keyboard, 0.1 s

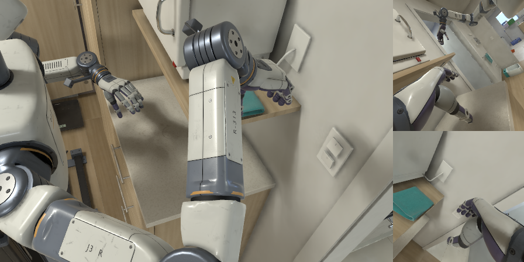R 159 445 505, 16 98 11, 84 -19 51, 69, tips 15 5 124, 21 88 126, 4 89 125, -12 89 122, -27 92 108. L -169 769 785, 52 71 -48, -51 71 49, 96, tips 15 12 123, 21 -106 124, 4 -106 125, -13 -107 122, -28 -104 102. Base. Camera 1778, 6 73 68, 100 -8 0

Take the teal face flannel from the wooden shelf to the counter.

R> a15 f12 w20 i1 q2 l2 x21 thumb 0 5 0 index 0 -3 0 middle 0 -4 0 ring 0 -4 0 little 1 -7 0
